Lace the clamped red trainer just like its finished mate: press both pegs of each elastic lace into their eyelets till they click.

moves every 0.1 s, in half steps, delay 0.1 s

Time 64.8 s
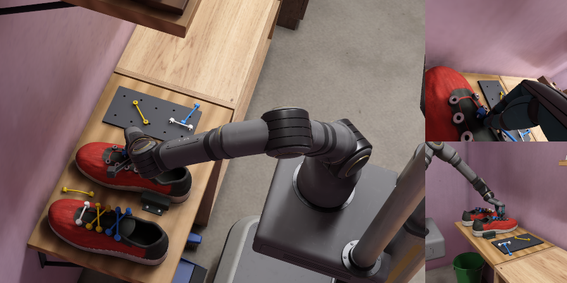C558 R490859466499599514479486597000t513535606i514547607m506537562e564770425

Rt500508497i501488496
R502492498496494500500t500507497i501491497m500500497
R503478492492482497500m500500497
R506468482484464495500
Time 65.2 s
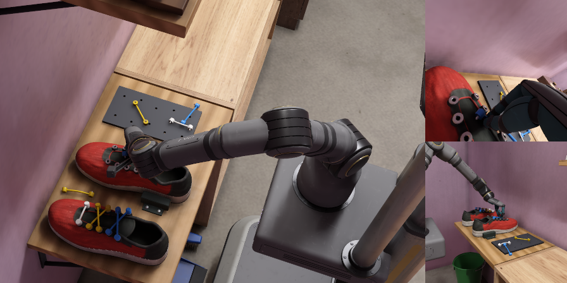C558 R490859466499599513479487597000t513533605i514545606m506537559e565770425

R508464475477448490500
R513470469473436485500
R515476467472430481500
R517484469474432481500
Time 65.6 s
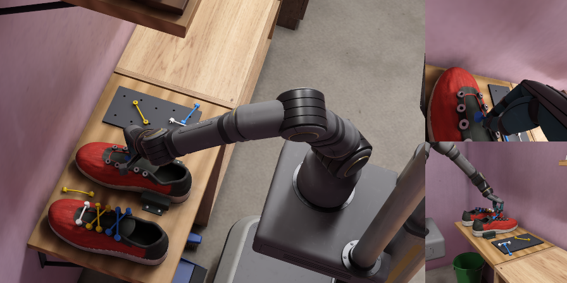C558 R491855462501600504459496591000t514532605i515544606m506537557e572762432

R515490473478440482500t500509498
R510494481485454487500t500510497i501492497
R505496488491474491500t500511497i501491497m500500499
hold
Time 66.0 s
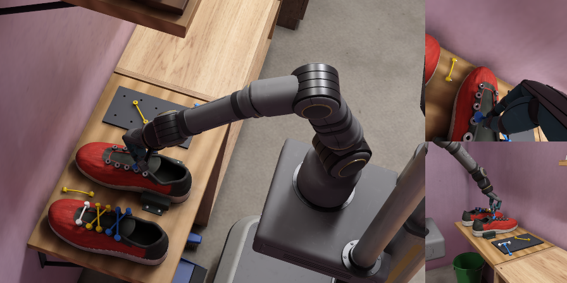C558 R494853455513599492427515566000t513533605i515544606m506537557e577757441

R500500500498498498500m500500498
hold
hold
hold
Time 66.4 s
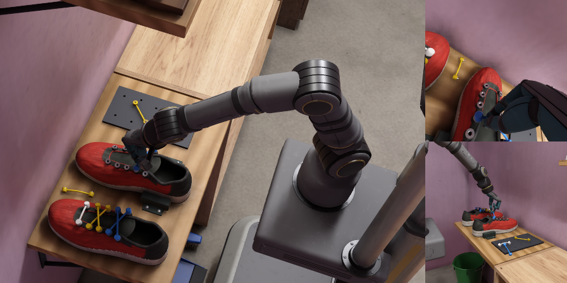C558 R495852455515598491424517562000t513533605i514545606m506537556e577757442

R496502500i501489496
R494506499
R496508502m500501499
R498508502t501511497
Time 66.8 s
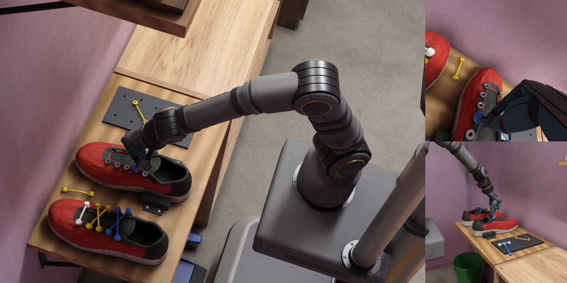C558 R494853455515598491424518562000t513533605i514544606m506537555e576757442

hold
R500502502
hold
hold
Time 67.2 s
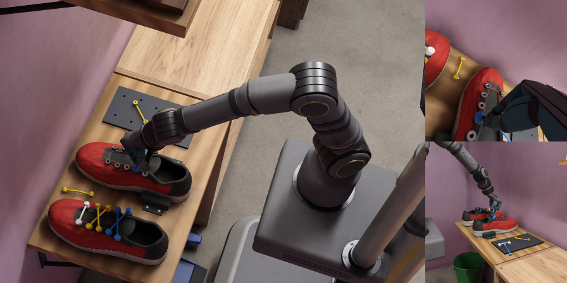C558 R494854455515598491424518562000t513534606i514545606m506538554e575758442

hold
R498500502t501509497i502491497
R496500504t500503498i500497499m500499503
R496496504t500495499i499505500m500499506
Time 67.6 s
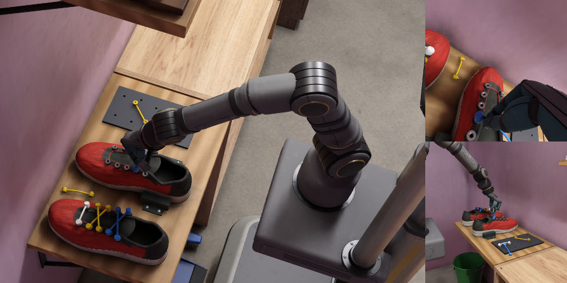C558 R494854455515598491424518562000t513534606i514545606m506538554e575758442

R498490504t500492499i499509500m500499506
R504482502498508500500t500493499i499511499m500500505
R510476503498518498500m500500503
R518480504496534498500t500498500i500504499
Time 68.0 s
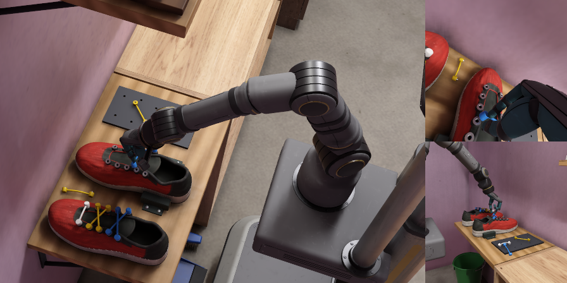C558 R494853455515598491424518563004t513527605i513550606m506537560e576758442

R520488502496542498500
R516496501496534498500i500499500
hold
hold
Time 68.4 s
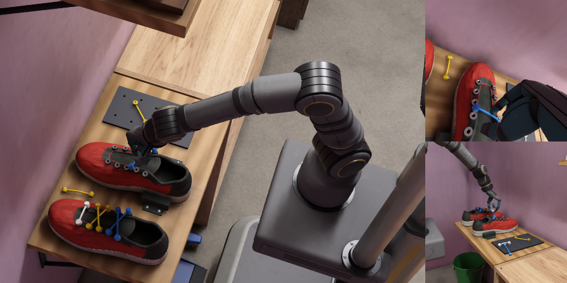C558 R496850456514598486439520576008t513525605i513554605m506537562e577757441

R502500502
hold
Ri500500501
R496500504502490502500
R489504505506476505500
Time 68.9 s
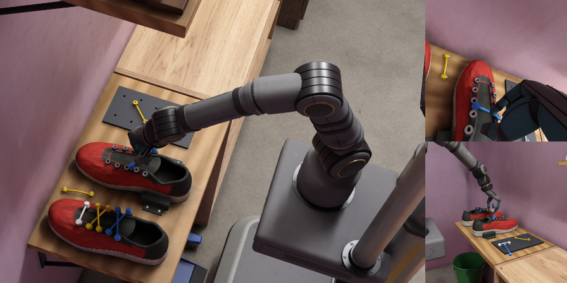C558 R497850456514598485441521578007t513525605i513554605m506537562e577757441

R483510508507460507500
R479516510509446511500
R481522508509450511500
R485526507505464509500
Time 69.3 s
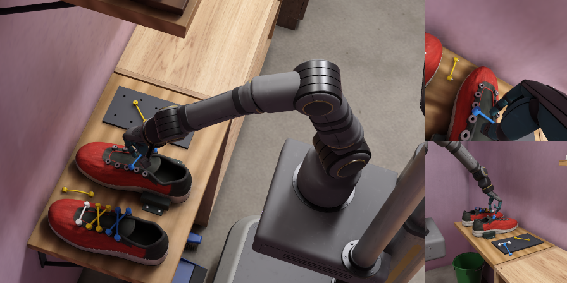C558 R494852457513599492424515563007t513525605i513553606m506537562e577757442

R494530503504480504500
R496530504
R500524502
hold
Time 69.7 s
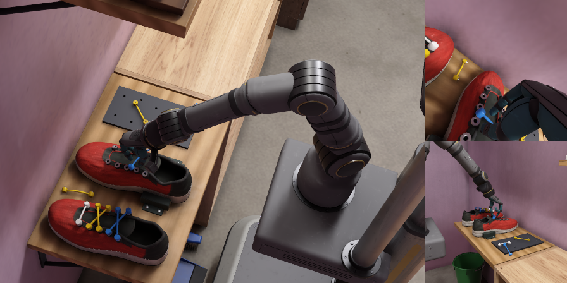C558 R493857457511599496416511553007t513525605i513553606m506537562e575758443

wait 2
R500500502
hold
Rt500503500i500496500
Rt500505500i500494500
Rt500505500i501493500
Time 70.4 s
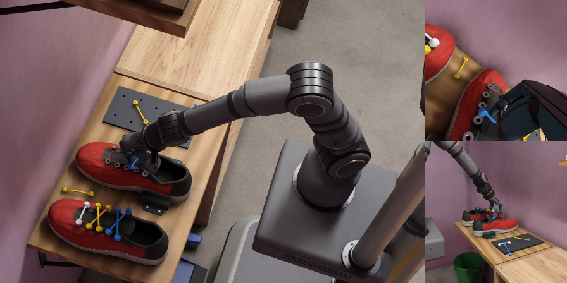C558 R493858457511599496416511553007t513525605i513553606m506537562e574759442

Rt500505500i501493500
Rt500505500i501493499
Rt500505500i501493499
Rt500506500i501493498
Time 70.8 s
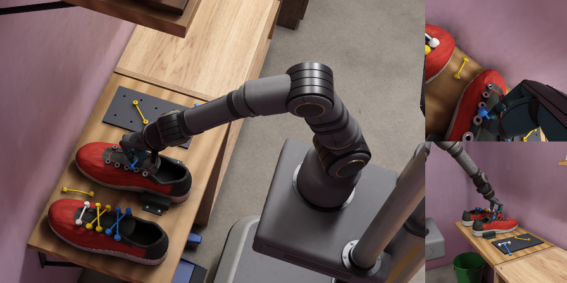C558 R493858457511599496416511553000t513531605i514545606m506537562e574759442

Rt500507500
Rt500504499i501495499
Rt501509497i502490497m500500499
Rt501510496i502488496m500500497
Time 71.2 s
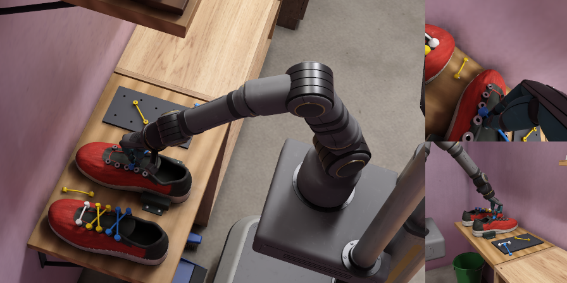C558 R493858457511599496416511553000t513533606i514545606m506537562e574759442

hold
R500496500500502500500m500500497
R502482496502504496500m500500497
R503468492507510489500
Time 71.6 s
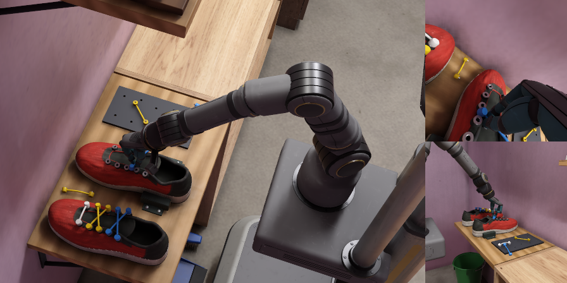C558 R493858457511599496416511553000t514532606i515544606m506537559e574759442

R505466484514516479500m500500497
R508474481519522472500
R507486485516518477500m500500498
hold
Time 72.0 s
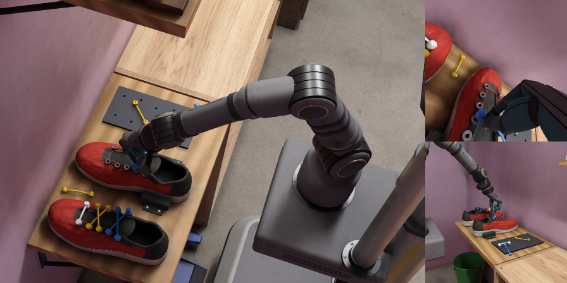C558 R494854455520598501422515560000t514532606i515544606m506537556e574759440

R502496498503504494500m500501499
R500498500
hold
hold
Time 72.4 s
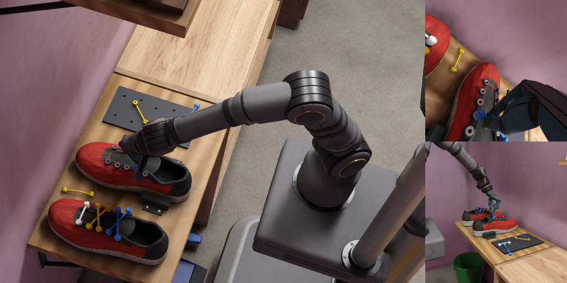C558 R495853454526597504426517565000t514532606i515544606m506538554e573760439

hold
hold
R498502504
R495504508
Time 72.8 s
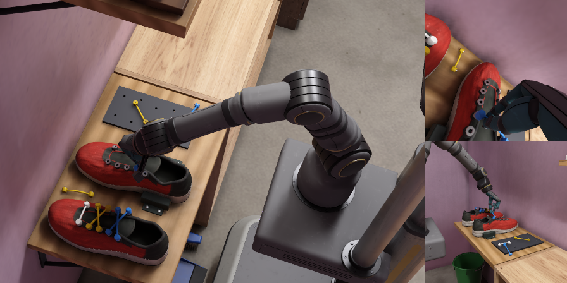C558 R495853454526596504426518565000t514532606i515544606m506538554e573760439

R495506510
R495506510
hold
R498502504
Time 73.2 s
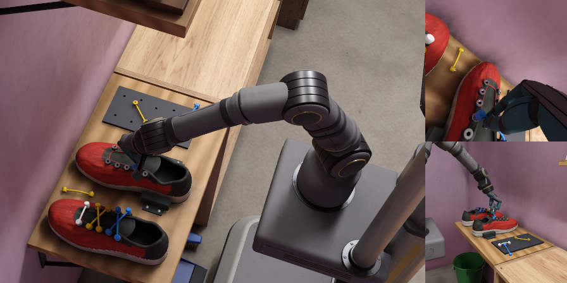C558 R494854455526596504426518565000t514532606i515544606m506538554e572760439

hold
hold
hold
R500502502
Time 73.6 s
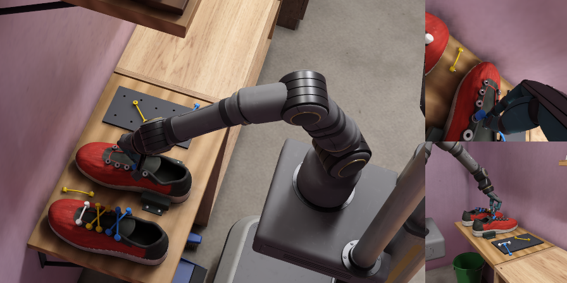C558 R494854456526596504426518565000t514532606i515544606m506538554e571761439

R502504502
R502506502
R502506504
R502506504
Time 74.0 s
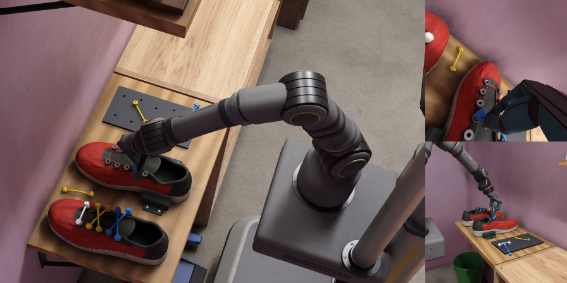C558 R494855456526596504426518565000t514532606i515544606m506538554e571761439

hold
hold
hold
hold
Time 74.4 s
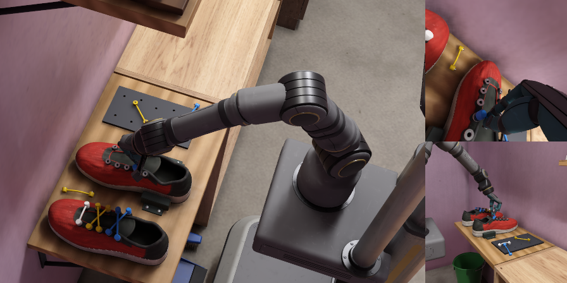C558 R494856456526596504426518565000t514532606i515544606m506538554e571761439

hold
R498500502t500506498i500494498m500499502
Rt500499499i499503500m500499505
R498498502t499494499i498509500m500499507
R500496502t499494499i498510500m500500506
R500492502t500494499i499511498
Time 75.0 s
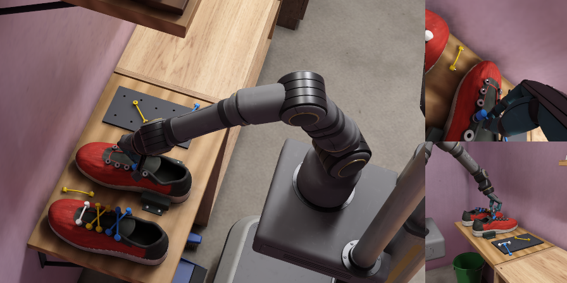C558 R494856456526596504426518565000t513530605i514545606m506536559e571761439

Rt500497500i499505499
Rt500499500
Ri500499501
hold
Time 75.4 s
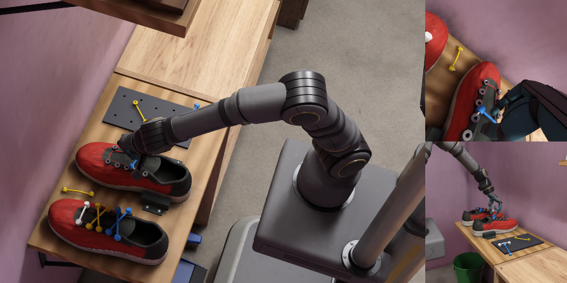C558 R494855456526596504426518565008t513525605i513554605m506537562e571761439

hold
hold
R500500504489492513500
R499502508476484526500
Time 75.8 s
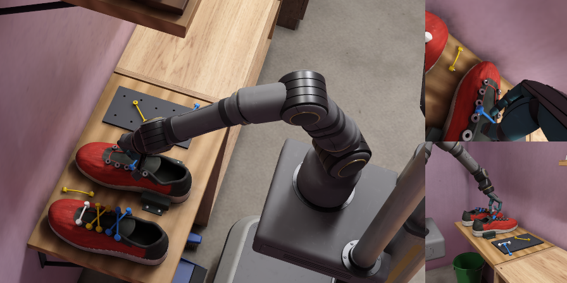C558 R494855456526596504426518565007t512525604i513553606m506537562e571761439

R501506512462476537500
R501510512460476539500
R499516512469482531500
R499518510482490520500
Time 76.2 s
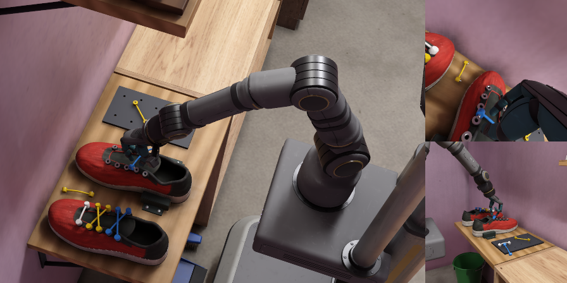C558 R493856457508599487415514552007t512525604i513553606m506537562e576757445

R499516506491496509500
hold
hold
hold
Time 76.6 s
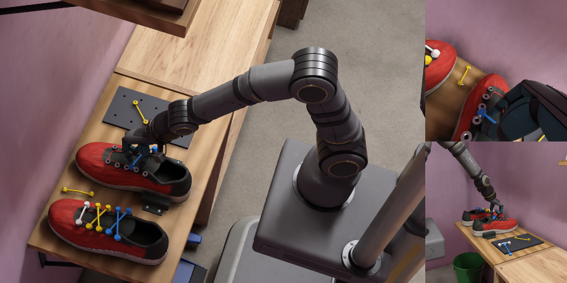C558 R493858457502598481413511548007t512525604i513553606m506537562e576757450

Rt500503500i500496500
Rt500505500i500494500
Rt500505500i501494500
Rt500505500i501493500
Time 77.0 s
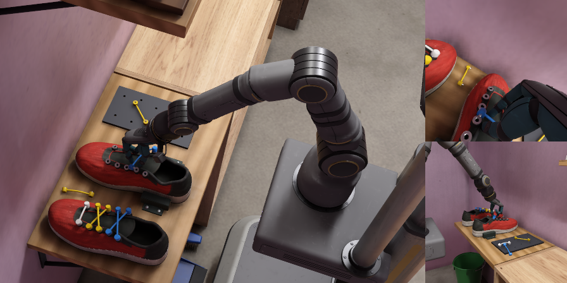C558 R493858457502598481413511548004t513527605i513550606m506537562e576757450

Rt500505500i501494499
Rt500505500i501494499
Rt500506500i501494498
Rt500506500
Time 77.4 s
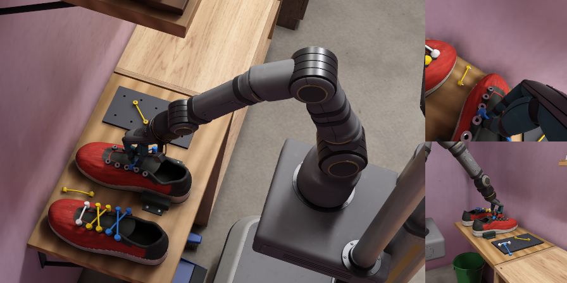C558 R493858457502598481413511548000t513532605i514545606m506537562e576757450

Rt500507499i500495498
Rt501506498i501492498
Rt501508496i502488496m500500497
hold
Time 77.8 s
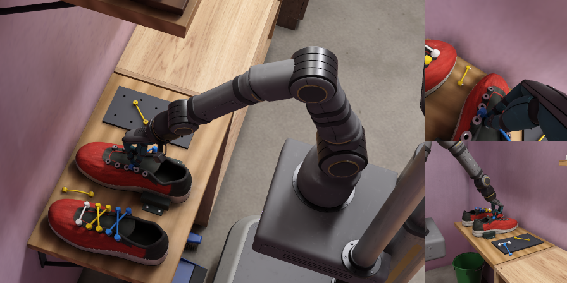C558 R493858457502598481413511548000t512534605i513547606m506537562e576757450

R500498500
R500488500502502498500t501510497m500500497
R500476496507504495500
R503466492513512485500m500500497
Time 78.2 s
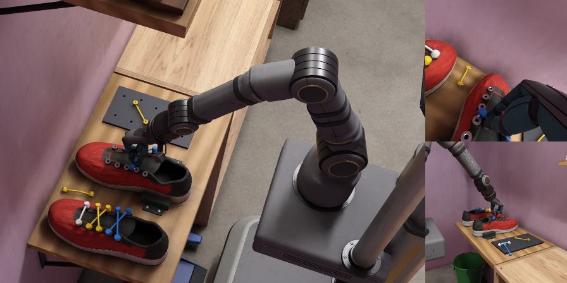C558 R493857457502598482414511549000t512533605i514545606m506537558e576757449

R507466487520518476500m500500497
R505474484523522472500
R503484484522522474500
R501494488516516481500
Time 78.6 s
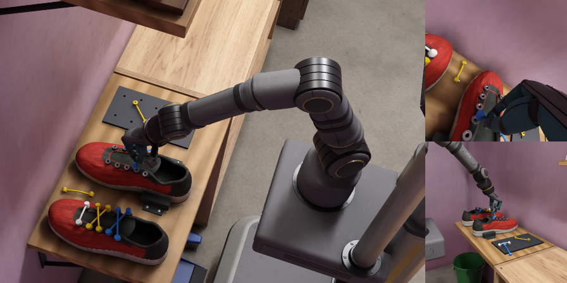C558 R494853455514599491420516558000t512533605i514545606m506537555e577757444

hold
hold
hold
hold
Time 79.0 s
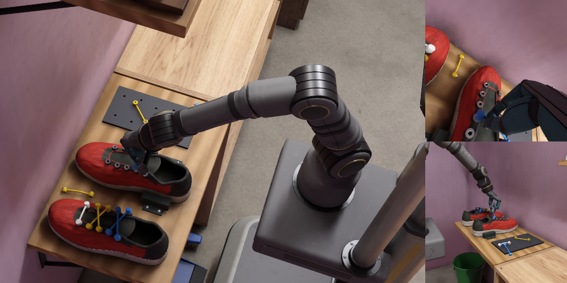C558 R494852454519598496425518563000t512533605i514545606m506537555e575758440

R498502502
R498504504
R496506504
hold
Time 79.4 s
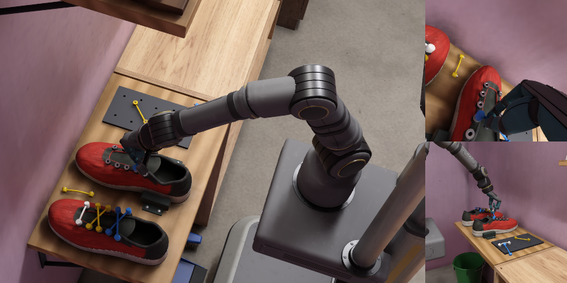C558 R494853455520598496425518563000t512533605i514545606m506537555e575758440

R498504502
hold
R500500502
hold
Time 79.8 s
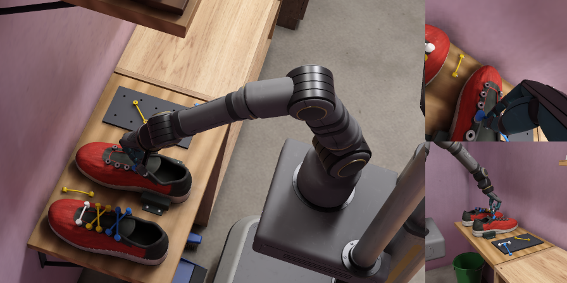C558 R494854455520598496425518563000t512533605i514545606m506537555e574759440

hold
R500502502
R500506504
R502508504
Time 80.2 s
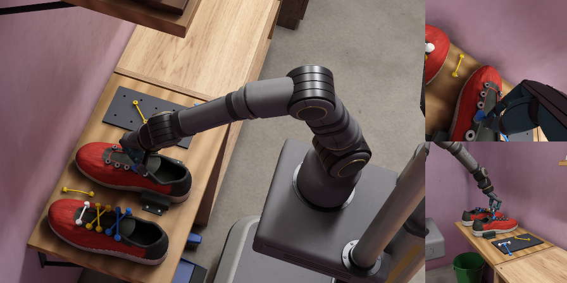C558 R494854455519598496425518563000t512533605i514545606m506537555e574759440

R504506504
R506504501
R508502501
hold
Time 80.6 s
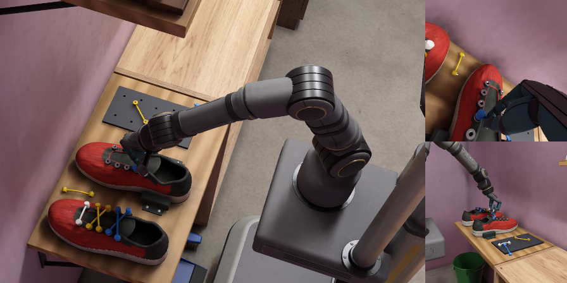C558 R494855455519598496425518563000t512533605i514545606m506537555e574759440

hold
hold
hold
R502500500
R504500498
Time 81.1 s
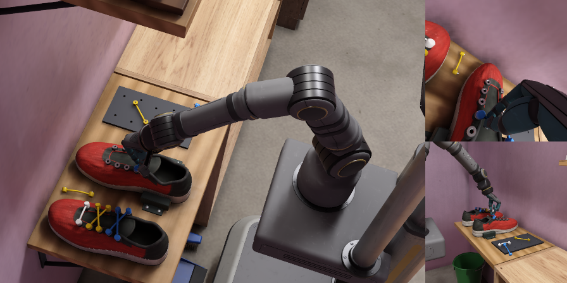C558 R495855455519598496425518563000t512533605i514545606m506537555e574759440

hold
hold
hold
hold
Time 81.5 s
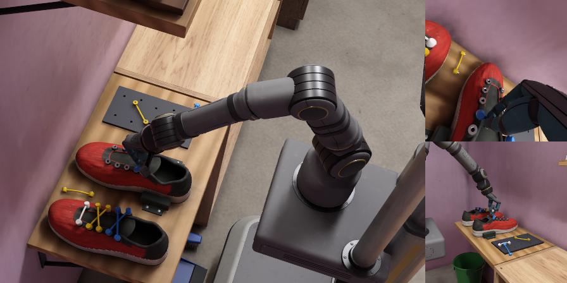C558 R496855455519598496425518563000t512533605i514545606m506537555e575758440

Rt501508497i501491497
Rt501502499i501497499m500500503
Rt501495499i500505499m500499506
Rt500493499i499508499m500499506
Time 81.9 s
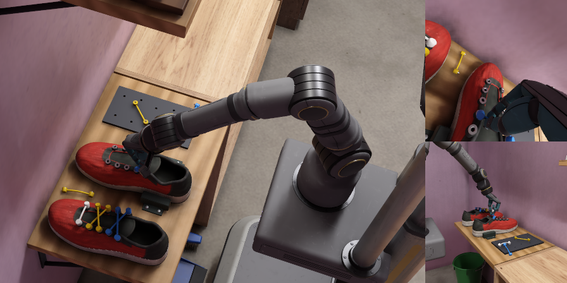C558 R496855455519598496425518563000t512533605i514545606m506537555e575758440

Rt500492499i498509499m499500505
Rt500495500i499506500m500500502
Ri499502500m500501501
hold
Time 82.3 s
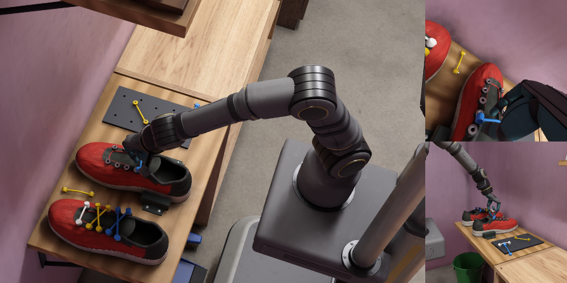C558 R496855455519598496425518563007t512525604i513553605m505536562e575758440

R500496502t500501500i500499500
R500492502t500501500
R502484502498504502500
R504476502496514502500
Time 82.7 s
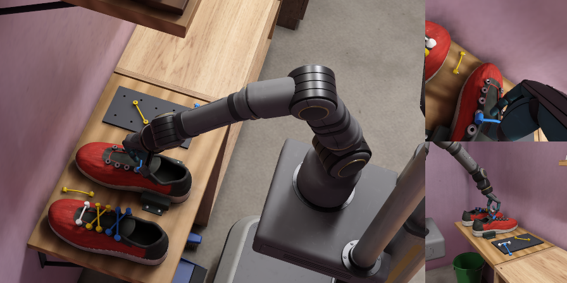C558 R496854455519598496425518563007t513526604i513553605m506537562e575758440

R508474505492526503500
R510478505487538505500
R510488505489538505500
hold
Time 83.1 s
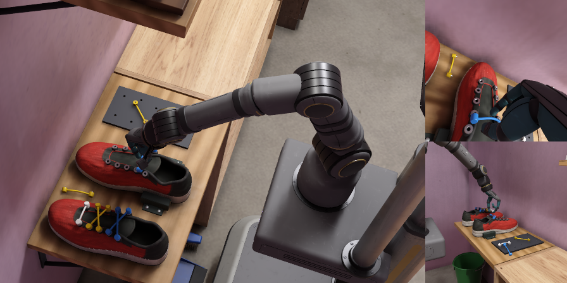C558 R496851455517598490432519571006t513526604i513553605m506537562e577757441

R502498502
hold
hold
hold
R508504483498500500500
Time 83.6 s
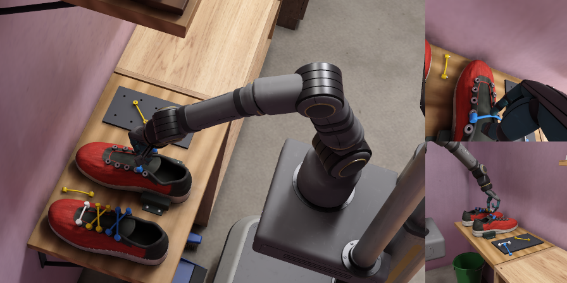C558 R497850455514598485441520578006t513526604i513553605m506537562e578757441

R515508463
R520514454
R518518459
R508518479
